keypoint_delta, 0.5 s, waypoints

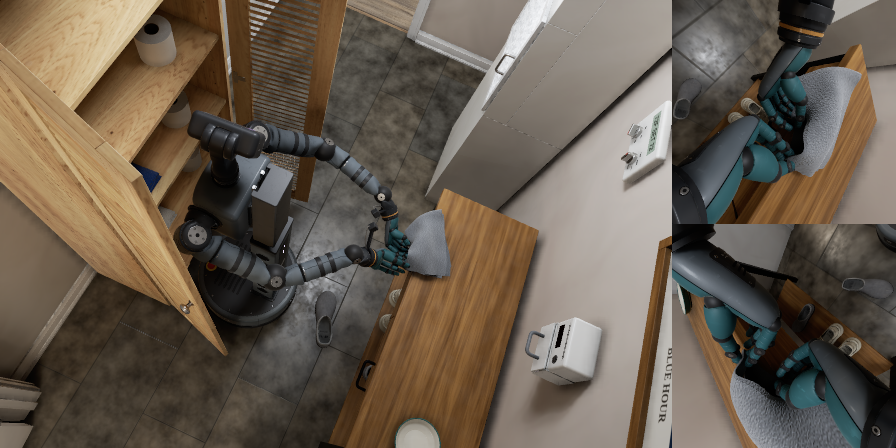R 476 1602 566, 78 0 -62, -35 82 -45, 4, tips 17 41 122, 21 60 125, 4 59 125, -12 56 122, -27 58 110. L 447 1569 512, 95 13 -30, -5 -84 -54, 2, tips 15 -35 126, 22 -53 126, 4 -52 127, -13 -48 123, -28 -49 109. Camera 2402, 12 92 38, 99 -13 0

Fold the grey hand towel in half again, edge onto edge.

R501500500497504497501497501t500508497i500493498m501497498r500499500l500500500 L511496492499515502498507498t502479493i498512495m500506497r500500499l500500500
